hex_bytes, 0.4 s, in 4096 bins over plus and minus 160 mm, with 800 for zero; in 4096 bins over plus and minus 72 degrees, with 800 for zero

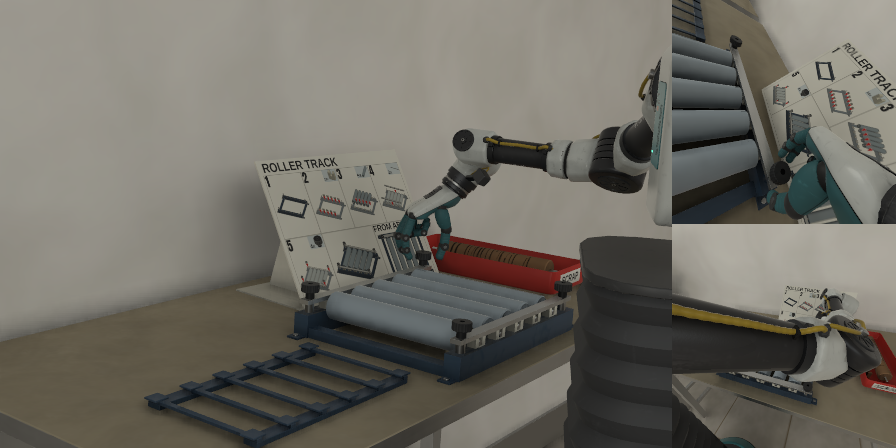R 198 440 1980, 1 100 0, -100 1 -8, 47, tips 15 16 124, 23 78 125, 6 78 125, -10 41 66, -21 39 59. Base. Camera 532, 1 19 98, 100 -5 0

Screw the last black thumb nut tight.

7FB8148057F4804655824800800800800800800800800800800800800800800800800800800
